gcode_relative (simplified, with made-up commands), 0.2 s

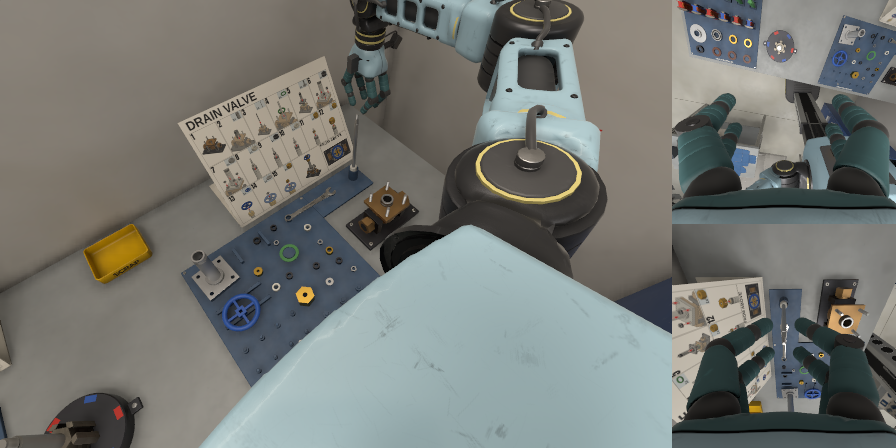R 433 -600 259, 0 0 -100, -98 21 0, 21, tips 19 -19 131, 19 19 131, -19 18 131, -19 -19 131. L 394 239 641, 0 0 -100, 0 -100 0, 100, tips 19 58 131, 19 -58 131, -19 -58 131, -19 58 131. Base. Head -52 58. Camera 96 -56 729, 32 -42 -85, -79 -61 0

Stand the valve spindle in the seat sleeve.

T1 G91 G1 X0.1 Y0.3 Z-0.7 A0.0 B0.0 C0.0 S21.3
T2 G91 G1 X0.0 Y0.0 Z0.0 A0.0 B0.0 C0.0 S99.6
